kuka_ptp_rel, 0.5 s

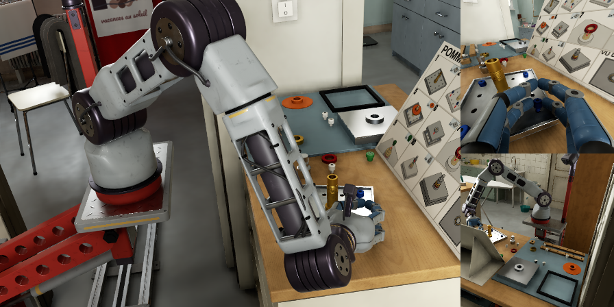R joints 52 54 98 66 82 -63, 772 -260 47, 54 78 -30, 82 -57 0, 0, tips 18 -5 146, 18 8 146, -18 14 146, -18 -14 146. Torso joints 403. Base. Camera 519 -952 600, 2 87 -48, 99 -8 -11

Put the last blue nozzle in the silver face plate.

PTP_REL {A1 0.60, A2 0.38, A3 -0.60, A4 -0.54, A5 0.34, A6 0.09}
